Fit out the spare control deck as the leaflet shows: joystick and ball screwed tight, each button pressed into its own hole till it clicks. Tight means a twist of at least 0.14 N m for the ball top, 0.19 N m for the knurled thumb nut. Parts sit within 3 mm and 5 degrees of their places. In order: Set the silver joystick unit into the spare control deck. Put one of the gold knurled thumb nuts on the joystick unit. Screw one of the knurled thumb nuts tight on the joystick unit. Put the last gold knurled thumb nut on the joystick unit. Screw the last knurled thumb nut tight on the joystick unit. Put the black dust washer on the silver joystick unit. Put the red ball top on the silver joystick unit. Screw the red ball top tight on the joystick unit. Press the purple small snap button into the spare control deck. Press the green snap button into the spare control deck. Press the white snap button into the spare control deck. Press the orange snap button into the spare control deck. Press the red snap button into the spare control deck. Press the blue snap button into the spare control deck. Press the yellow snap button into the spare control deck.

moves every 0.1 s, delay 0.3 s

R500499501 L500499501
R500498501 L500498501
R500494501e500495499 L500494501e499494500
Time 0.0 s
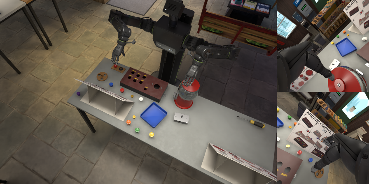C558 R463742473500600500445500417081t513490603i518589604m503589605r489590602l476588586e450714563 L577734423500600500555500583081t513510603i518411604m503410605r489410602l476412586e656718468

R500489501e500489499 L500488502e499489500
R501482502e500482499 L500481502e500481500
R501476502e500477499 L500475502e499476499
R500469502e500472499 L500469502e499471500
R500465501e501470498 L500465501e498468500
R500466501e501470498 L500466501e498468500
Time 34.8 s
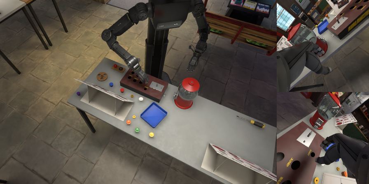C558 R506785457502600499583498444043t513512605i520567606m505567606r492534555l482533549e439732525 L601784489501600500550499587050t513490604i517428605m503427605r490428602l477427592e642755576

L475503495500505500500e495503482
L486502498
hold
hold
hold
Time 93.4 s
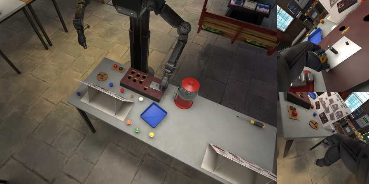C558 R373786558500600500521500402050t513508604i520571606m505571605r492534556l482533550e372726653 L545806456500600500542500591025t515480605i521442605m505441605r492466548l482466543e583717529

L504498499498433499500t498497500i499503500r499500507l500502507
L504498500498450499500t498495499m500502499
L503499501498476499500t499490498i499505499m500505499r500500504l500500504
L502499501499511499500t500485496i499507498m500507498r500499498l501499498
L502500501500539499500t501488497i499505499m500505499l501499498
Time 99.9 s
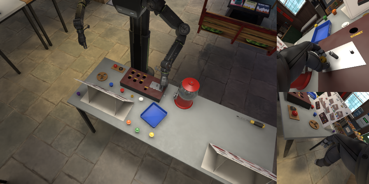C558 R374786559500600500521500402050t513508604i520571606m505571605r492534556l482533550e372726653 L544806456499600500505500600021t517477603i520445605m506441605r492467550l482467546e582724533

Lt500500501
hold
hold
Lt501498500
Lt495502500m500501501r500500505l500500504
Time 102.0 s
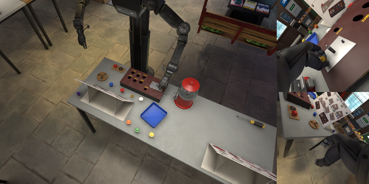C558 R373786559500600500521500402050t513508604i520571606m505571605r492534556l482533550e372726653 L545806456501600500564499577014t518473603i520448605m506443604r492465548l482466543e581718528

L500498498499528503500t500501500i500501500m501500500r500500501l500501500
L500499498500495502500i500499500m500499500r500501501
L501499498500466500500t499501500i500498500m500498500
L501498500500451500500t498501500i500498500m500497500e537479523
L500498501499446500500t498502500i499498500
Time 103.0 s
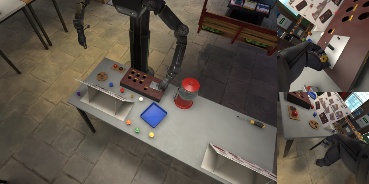C558 R374786559500600500521500402050t513508604i520571606m505571605r492534556l482533550e372726653 L546806455501600500574499567023t518477604i520442605m506440605r492465548l481466543e580722528

L498499502499470502500
L499499501499460500500t500499500e499532523
L501499499499447500500
L503498498498436499500
L505498498498432499500t495500501i500500501m499499501r500501507l501501507
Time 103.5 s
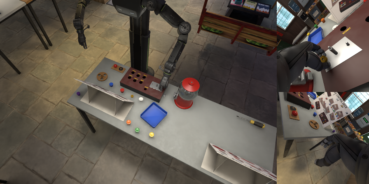C558 R373786559500600500521500402050t513508604i520571606m505571605r492534556l482533550e372726653 L545806456500600500538500592022t518477604i520443605m506441605r492465548l481466543e583717529

L505498500498448499500t495500500i500499501m499500500
L503498501498473499500t496495499i499501500m500504499r500500505l501501505
L502499501499507499500t499489497i499505499m500506498r499499499l500499499e505493499
L501500501500536499500t500486496i499506498m500507498r500500497l500500498
L501500501501556500500t500488497m500505499
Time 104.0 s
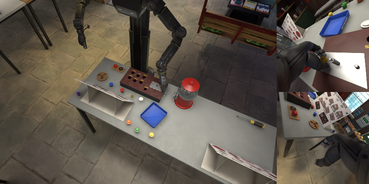C558 R373786559500600500521500402050t513508604i520571606m505571605r492534556l482533550e372726653 L545806455500600499467501594023t515477605i520443605m505440605r492467553l482467548e576735537

L501500501501565501500t500487496r500500498l500500498
L502499501500558501500m500505498r500500498
L503499500499547501500m500507497r500500498l501499498
L504498499498536501500m500506498r500500498l501499498
L505498498498530500500
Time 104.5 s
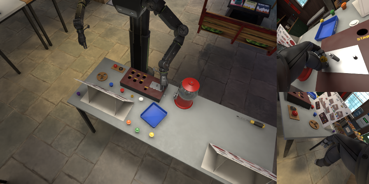C558 R374786559500600500521500402050t513508604i520571606m505571605r492534556l482533550e372726653 L544806455501600500505500600017t514474604i519445604m505443605r492466552l482467547e581726534

L504498498498529500500e496504497
L503498498499536500500t498490497m500507498r500499498l499500499e492523505
L502498499499546501500
L502498499499557502500t495489496m500505498l500499499
L501499499499564503500t495490497l500499499
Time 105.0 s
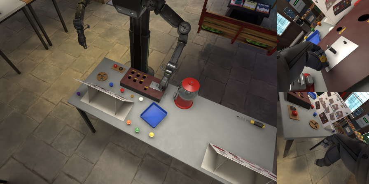C558 R373786559500600500521500402050t513508604i520571606m505571605r492534556l482533550e372726653 L545806456500600500555500583017t516474604i519445604m505443604r492466549l483466544e582716527

L500498499499554503500t497495499i500502500m500503499
L499498499500533503500t500501500i500501500m500501500l500501501
L499498499500502502500t500502500i500499500m500499500l500501501
L500499500500471501500t499502500m500498500e524490516
L500499502500453500500i500498500
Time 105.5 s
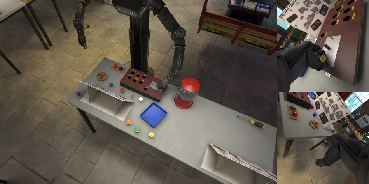C558 R373786559500600500521500402050t513508604i520571606m505571605r492534556l482533550e372726653 L546806455500600499596500529017t517474604i520444605m505443604r492465547l482465543e572728524

L500499503500447500500m500499500
L499499503499448501500e527468507
L498499502499454502500i499500500
L498499502499461502500
L497499502499467503500e507487501
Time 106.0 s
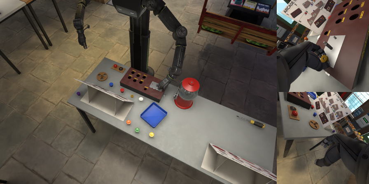C558 R374786559500600500521500402050t513508604i520571606m505571605r492534556l482533550e372726653 L546806455501600500584500554022t517477604i520442605m505441605r492465547l481466544e577725528

L497499502499471503500
L498499501499471502500i500501500
L499500500499462501500t501499500
L501500499499449500500i500502500
L503499499498438499500t502500500i500501500
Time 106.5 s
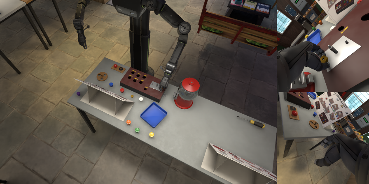C558 R373786558500600500521500402050t513508604i520571606m505571605r492534556l482533550e372726653 L545806455500600500546500589023t516477604i519442605m505442605r492465547l481466544e582716528

L505499499498431499500t497501501i501499501m500499501r500501504l501501503
L505498499498444499500t496501500r500501508l501501506
L504499500498467499500t497495499i500502500m500503500r500501506
L503499501499501499500t499488497i499506498m500507498r499499501l500500501
L502500502500531499500t500485496i499507498m500507498r500500498l500500498
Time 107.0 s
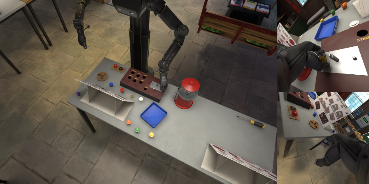C558 R373786559500600500521500402050t513508604i520571606m505571605r492534556l482533550e372726653 L544806455499600500486500599022t517477604i519443605m505441605r492466548l482466544e579730535

L502500502500553499500
L501500502501564500500t500486496i500505499m500505498r500500498l501500498
L502499501500560500500t499487496r500500498l501499498
L503498500499548501500t499489497m500507498r500500498
L505498499498537501500i499504499r500500498l500500498
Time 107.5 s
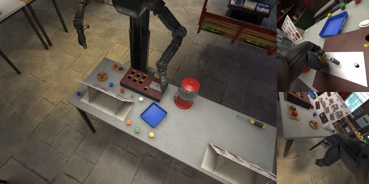C558 R373786559500600500521500402050t513508604i520571606m505571605r492534556l482533550e372726653 L544806455500600499484501599017t514475604i520446605m505444605r492466552l482467547e579731536

L505498498498530500500
L505498498498528500500
L504498498499533500500r500499498l500499499e494517504
L502498498499543501500
L502498498499554502500t496489496l500499499
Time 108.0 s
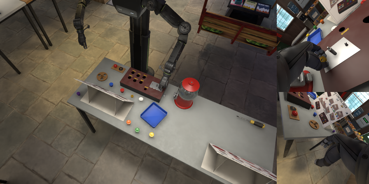C558 R373786559500600500521500402050t513508604i520571606m505571605r492534556l482533550e372726653 L544806456499600500547501588016t515474604i520447604m504443605r492466549l482466544e582716528

L502499499499563502500
L501498499499560503500t494489496r499499499
L499498499499543503500
L499498499500524502500
hold
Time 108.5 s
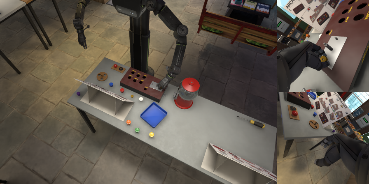C558 R373786559500600500521500402050t513508604i520571606m505571605r492534556l482533550e372726653 L546806455501600500587499549016t517473604i520446605m505444605r492465547l482465543e576725527

hold
hold
Lt494489497r500499500
Lt496493498i499503499m500504498
L499498499500497501500t500499500i500501500m500501500r500501500
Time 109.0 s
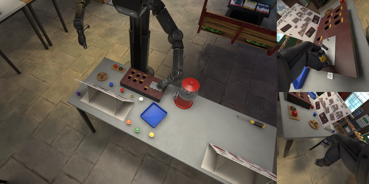C558 R374786559500600500521500402050t513508604i520571606m505571605r492534556l482533550e372726653 L546806455499600500599501513016t516474604i520446605m505444605r491465547l482465543e568729521

L500499499500488501500t501500500i500499500m500499500r500501500
L500499499499469501500t500501500i500498500m500498500
L501499500499453500500t499501499i500497500m500497500e539483526
L500499501499447500500i500498500
L499499502499447501500t499501500m500499500e530468510
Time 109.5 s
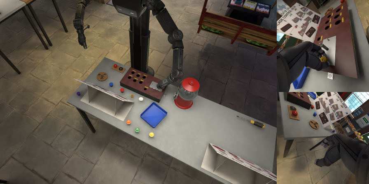C558 R373786559500600500521500402050t513508604i520571606m505571605r492534556l482533550e372726653 L546806455499600500599501516019t517476604i520446605m505444605r491465547l482465543e568729521

L499499502499452502500
L499499503499459502500
L498499503499465503500
L497499503499470503500e506498506
L497499502499471503500
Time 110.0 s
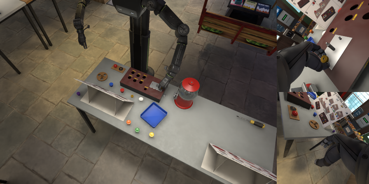C558 R374786559500600500521500402050t513508604i520571606m505571605r492534556l482533550e372726653 L546806455501600499570499571024t516478604i520443605m505441605r492465547l482465543e580720528

L498499501499466501500
L500499500499453500500
L502499498499441499500
L504499498498432499500t501499499
L505498499498439499500t497500500i500501500m501499500r500501508l500502507
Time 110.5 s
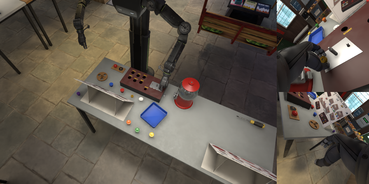C558 R374786559500600500521500402050t513508604i520571606m505571605r492534556l482533550e372726653 L544806456499600500535500594024t515478604i520442605m505441605r492465547l482465543e583718530

Lt497496500i499502500m501502500
L503498501499490499500t498491498i499504499m500505499r500500504l500501503
L502499501499522499500t500486496i499506498m500507498r500500498l501499498e512482498
L502500501500547499500t500490497i500504499m500504499l501499498
L501500502500562500500t500489497r500500498l501499498
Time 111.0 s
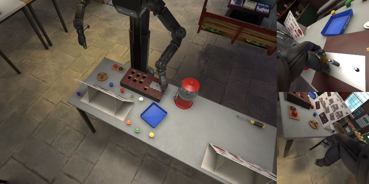C558 R373786559500600500521500402050t513508604i520571606m505571605r492534556l482533550e372726653 L544806455500600499463501593023t514477604i520443605m505441605r492466553l482467548e576735536

L502500502500562500500m500504499r500500498l500500498
L503499501500552501500t500488497i499504499m500506498r500500498
L504498499499540501500m500508498r500500498l500500498
L505498498499531500500t500490497r500499498
L505498498498527500500
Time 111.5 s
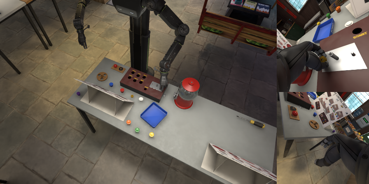C558 R374786559500600500521500402050t513508604i520571606m505571605r492534556l482533550e372726653 L544806456500600500514500599017t514473603i520446604m505442605r492466551l482466546e582724533

L504499498499529500500e496511502
L503499498499539500500e491527507
L502499499499550501500t496488496m500506498r500499499l500499499
L502498499499560502500
L502498499499563503500
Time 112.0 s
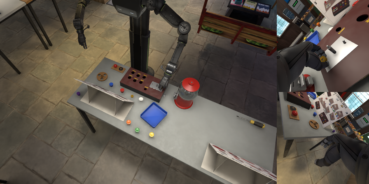C558 R373786559500600500521500402050t513508604i520571606m505571605r492534556l482533550e372726653 L545806456500600500557500582016t516474604i520446604m505444605r492465548l482466544e582716527

L500498499500550503500t494489497i499505499
L499498499500531503500
hold
L500498500500506501500
hold
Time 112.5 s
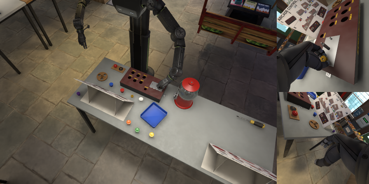C558 R373786559500600500521500402050t513508604i520571606m505571605r492534556l482533550e372726653 L546806455500600499597500526016t517473604i520445605m505443605r492464547l482465543e571728523

Lt494488496
hold
Lt495491497i500503499m500505498
L500499499500498501500t498496499i500501500m500502499
L500499499500493501500t501500500i500499500m500499500
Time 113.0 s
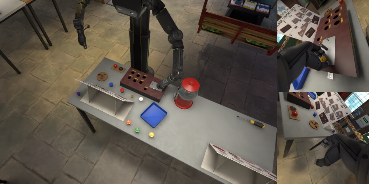C558 R374786559500600500521500402050t513508604i520571606m505571605r492534556l482533550e372726653 L546806455499600500599501513017t515474604i520446605m505443605r492464547l482465543e568729521

L500499499500476500500t500501500m500499500
L500499499500458500500t499502500i500498500m500498500e535486524
L500499501500448500500t499502500i500498500m500497500
L499499502499446501500i499498500m500498500
L499499502499449501500t500501500m500501500e524465504
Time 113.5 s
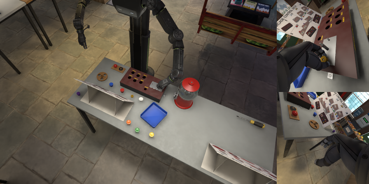C558 R373786559500600500521500402050t513508604i520571606m505571605r492534556l482533550e372726653 L546806455499600500598501520020t516476604i520444605m505443605r492464547l482465543e569729522

L498499502499456502500m500501500
L498499502499464502500
L497499503499469503500e506492503
L498499503499472503500
L499499502499470502500
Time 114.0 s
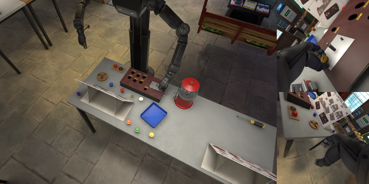C558 R374786559500600500521500402050t513508604i520571606m505571605r492534556l482533550e372726653 L546806455502600500565499576024t515478604i519442605m505441605r492464547l482465543e581718527

L500499501499460500500i500501500
L501499499499447499500
L503499498498436499500
L505498498497432499500t498499500i501501500m500499500r500502508l501502507
L505498500498449499500t498498500i501500500m500501500
